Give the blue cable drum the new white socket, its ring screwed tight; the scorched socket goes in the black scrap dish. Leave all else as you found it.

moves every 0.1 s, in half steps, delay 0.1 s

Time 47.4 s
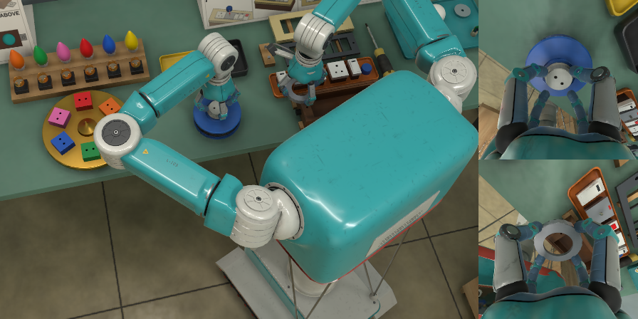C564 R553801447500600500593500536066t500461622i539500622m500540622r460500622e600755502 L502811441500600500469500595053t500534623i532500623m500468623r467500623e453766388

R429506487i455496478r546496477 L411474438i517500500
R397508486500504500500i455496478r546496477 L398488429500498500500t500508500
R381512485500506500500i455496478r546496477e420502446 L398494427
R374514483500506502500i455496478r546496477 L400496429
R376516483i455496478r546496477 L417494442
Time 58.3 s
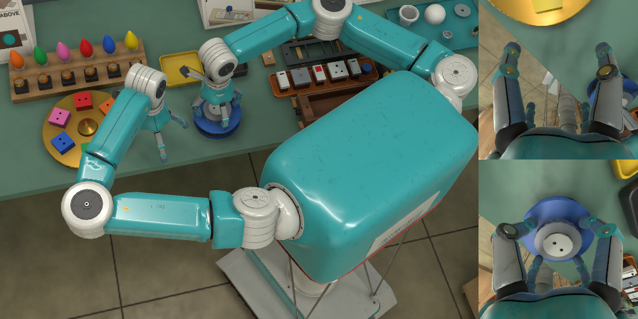C564 R502817440500600500594500535079t500454623i547500623m500546623r453500623e567764474 L465807417500600500466500594126t500573623i573500623m500427623r427500623e443760348

R500498500500502500500t500504500i495500500m500495500r505500500
R500498498500504500500t500505500i495500500m500495500r505500500
R500496498500508500500t500505500i495500500m500499500r500500501
R500496498500520500500t500500499i499500500
R502498498500558500500t500513497i482500496m500481496r520500496
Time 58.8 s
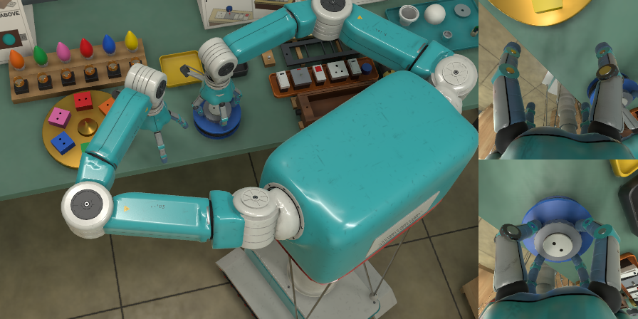C564 R502817440500600500595500532070t500459624i541500623m500542623r457500623e567764474 L465807417500600500466500594126t500573623i573500623m500427623r427500623e443760348

R502498498500598502500t500526491i464500486m500462486r538500486e498494500
R502498498502616502500t500535485i453500475m500452475r548500475
R502498498502620500500r546500476
R500500498500618500500m500453476
R500500498500620500500t500533486r546500477e502494500
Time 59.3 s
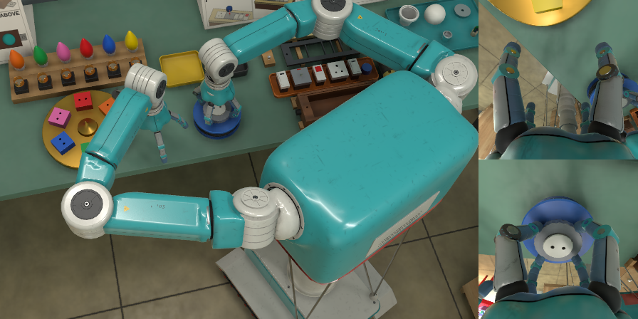C564 R502818440500600500581500441066t500461622i539500623m500540622r460500623e567764474 L465807417500600500466500594126t500573623i573500623m500427623r427500623e443760348

R500500498500620502500
R500500498502620500500
R500500498502620500500
R500500498502620500500
R500500498500618502500e498498500
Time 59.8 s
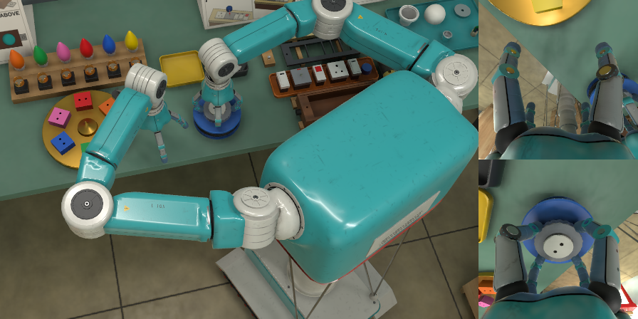C564 R502818440500600500494500400066t500461622i539500623m500540622r460500623e567763474 L465807417500600500466500594126t500573623i573500623m500427623r427500623e443760348

R500500498500618502500
R498500500502618500500
R498500500502618500500e498494496
R498500500502618500500
R498500500500620500500
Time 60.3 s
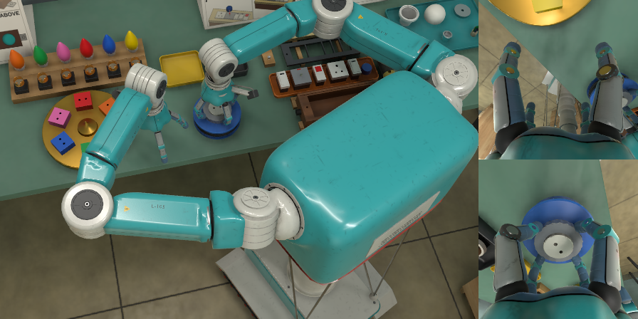C564 R502818440500600500409500460066t500461622i539500622m500540622r460500623e567762474 L465807417500600500466500594126t500573623i573500623m500427623r427500623e443760348

R498500500502620500500e498496496
R500500500502620500500
R500500502502620500500
R500500502500620500500e500494500
R500500502502620500500
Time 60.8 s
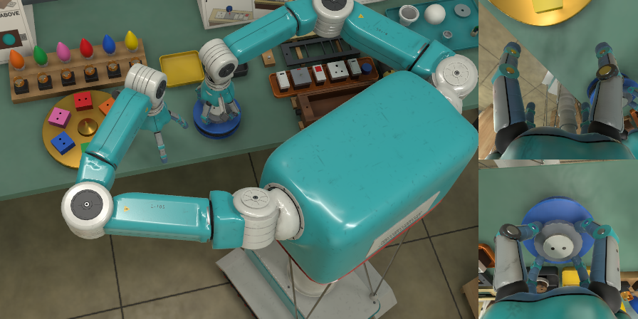C564 R502818440500600500423500564066t500461622i539500622m500540622r460500623e567761474 L465807417500600500466500594126t500573623i573500623m500427623r427500623e443760348

R500498502502620500500
R500500502502620500500
R500500502500620500500e502492500
R502498502500620500500
R502500502500612500500i454501476m501453476r546501478
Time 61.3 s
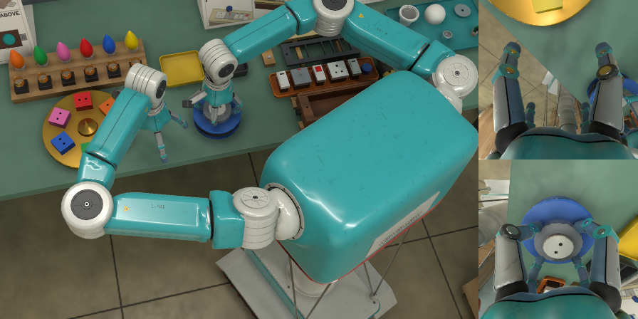C564 R502818440500600500523500597066t500461622i539500622m500540622r460500623e567759474 L465807417500600500466500594126t500573623i573500623m500427623r427500623e443760348

R502500500500570500500i454501476m501453476r546501478
R502498500i454501476m501453476r546501478
Ri454501476m501453476r546501478
Ri454501476m501453476r546501477
Rt500526492i463501485m501462485r537501486
R502496500t500509499i486501498m501486498r514500498
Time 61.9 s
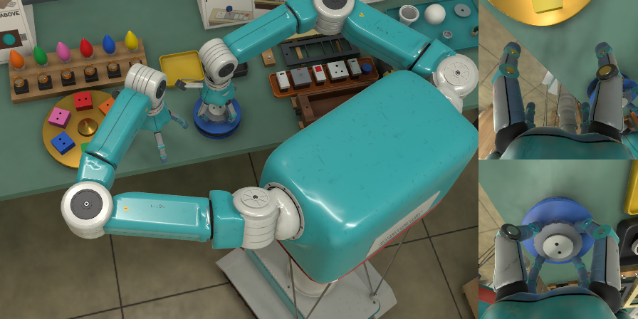C564 R502818440500600500570500572066t500461622i539500622m500540622r460500623e567759474 L465807417500600500466500594126t500573623i573500623m500427623r427500623e443759348

R502494500t500499500i501500500m500501500r499500500
R502494498500498500500t500498500i502500500m500502500r498500500
R500494498500494500500t500498500i503500500m500503500r497500500
R500494498500490500500t500497500i503500500m500503500r497500500
R500494498500480500500t500492500i508500500m500508500r492500500
R500496498500442500500t500493500m500506500r494500500
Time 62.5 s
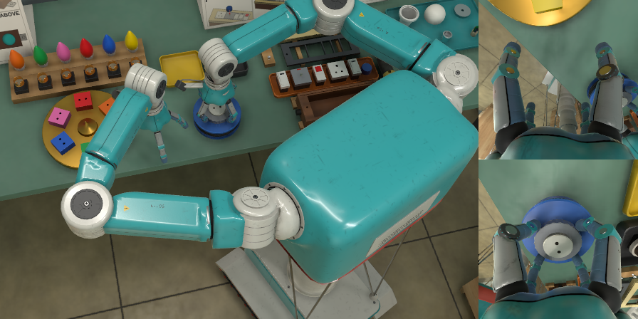C564 R502818440500600500567500574073t500457623i543500623m500544623r456500623e567759474 L465807417500600500466500594126t500573623i573500623m500427623r427500623e443759348

R502496498500402500500e498504500
R502496498500384500500
R502496500500382500500
R502496500500382500500e502502502
R500498498500382500500
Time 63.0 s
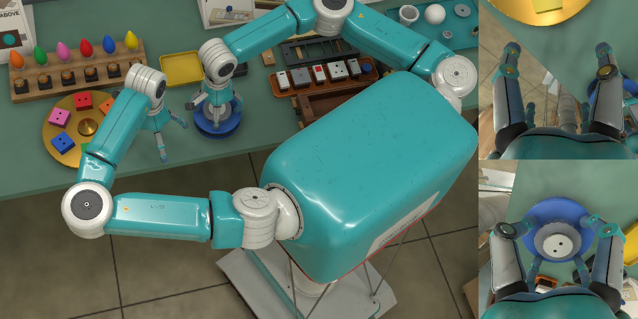C564 R502818440500600500479500598085t500450623i550500623m500549623r450500623e567760474 L465807417500600500466500594126t500573623i573500623m500427623r427500623e443760348

R500498498500380498500
R502498498500380498500
R500496500500382500500e502498502
R502496500500382500500
R502496500500380500500
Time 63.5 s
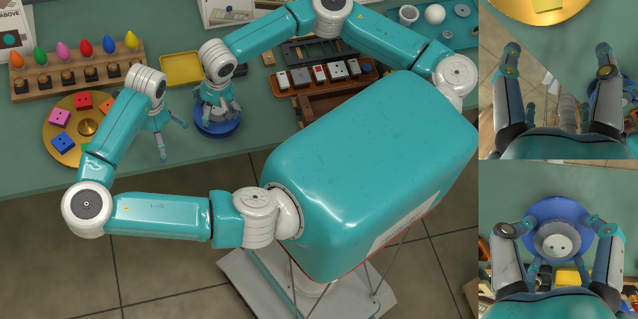C564 R502818440500600500403500524085t500450623i550500623m500549623r450500623e567761474 L465807417500600500466500594126t500573623i573500623m500427623r427500623e443760348

R500496498500380500500
R500496498500382498500
R502496498500382498500e498502498
R502496498500382500500
R502496500500382500500
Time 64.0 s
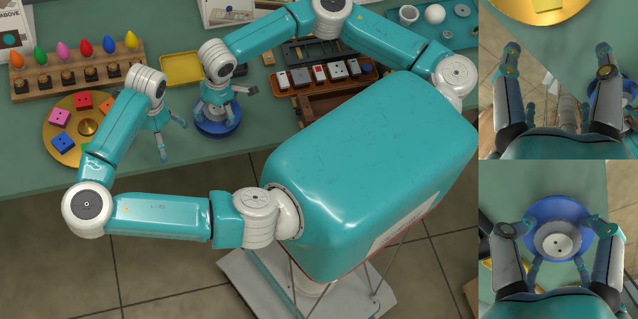C564 R502818440500600500427500432085t500450623i550500623m500549623r450500623e566763474 L465807417500600500466500594126t500573623i573500623m500427623r427500623e443760348

R500496500500380500500e500500500
R500498498500380500500
R502496498500382500500
R502498498500382498500
R500496500500382498500e500498498
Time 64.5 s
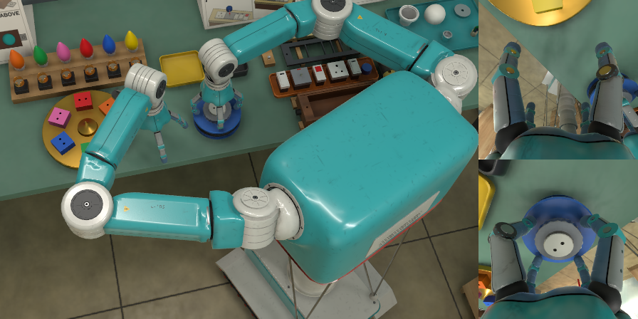C564 R502818440500600500538500408085t500450623i550500623m500549623r450500623e566764474 L465807417500600500466500594126t500573623i573500623m500427623r427500623e443760348

R500496498500380500500
R502496500500380500500
R502496500500380500500
R500496498498380500500e502498502
R502496498500390500500
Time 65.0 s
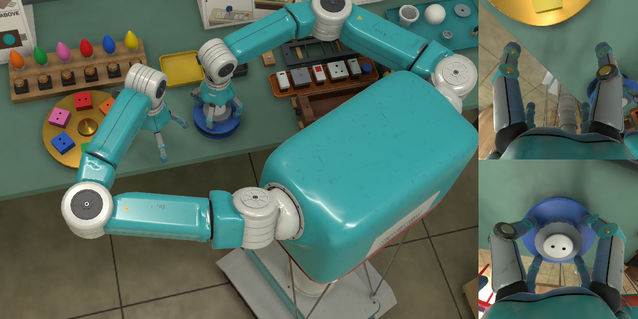C564 R502818440500600500600500494085t500450623i550500623m500549623r450500623e566764474 L465807417500600500466500594126t500573623i573500623m500427623r427500623e443760348

R502496500500432500500
R502496500500474500500
hold
R500496498
hold
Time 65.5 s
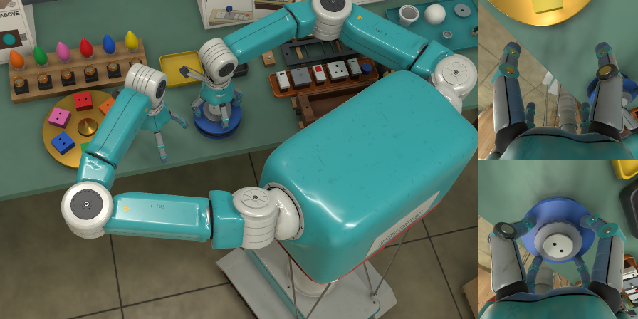C564 R502818440500600500594500535085t500450623i550500623m500549623r450500623e567764474 L465807417500600500466500594126t500573623i573500623m500427623r427500623e443760348

hold
R502496500500502500500t500505500i495500500m500495500r504500500 L513512507
Rt500506500r505500500 L525528514500502500500
R502498500500502500500i495500500m500494500r505500500 L531534516
Rt500505500i495500500m500495500r505500500 L529530516
